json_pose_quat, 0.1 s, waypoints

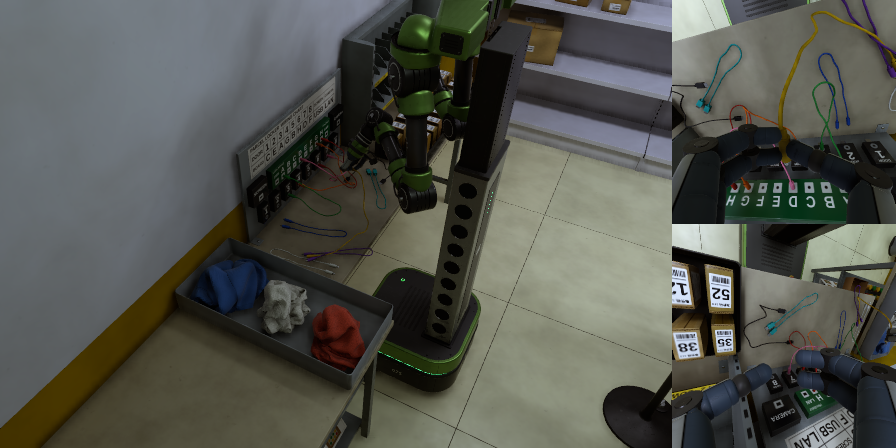R 300 -321 314, 10 46 -88, -24 87 43, 22, tips 0 -20 129, 12 19 131, -12 19 131. L 324 111 247, 28 -13 -95, 28 96 -5, 3, tips 0 10 127, 12 -11 130, -12 -8 131. Base. Camera -432 1627 1490, 35 -66 -67, -88 -48 1
{"right": {"position": [0.300, -0.321, 0.314], "rotation": [0.079, -0.107, 0.964, 0.231], "gripper": 0.022, "thumb": [0.000, -0.020, 0.129], "index": [0.012, 0.019, 0.131], "middle": [-0.012, 0.019, 0.131]}, "left": {"position": [0.324, 0.111, 0.247], "rotation": [0.149, 0.137, 0.978, -0.044], "gripper": 0.003, "thumb": [0.000, 0.010, 0.127], "index": [0.012, -0.011, 0.130], "middle": [-0.012, -0.008, 0.131]}, "base": [0.000, 0.000, 0.000]}

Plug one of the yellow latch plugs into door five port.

{"right": {"position": [0.300, -0.322, 0.314], "gripper": 0.023, "middle": [-0.012, 0.020, 0.131]}, "left": {"position": [0.376, 0.051, 0.247], "rotation": [0.143, 0.120, 0.981, -0.045], "gripper": 0.000, "thumb": [0.000, 0.003, 0.123], "index": [0.012, -0.003, 0.125], "middle": [-0.012, 0.001, 0.125]}}
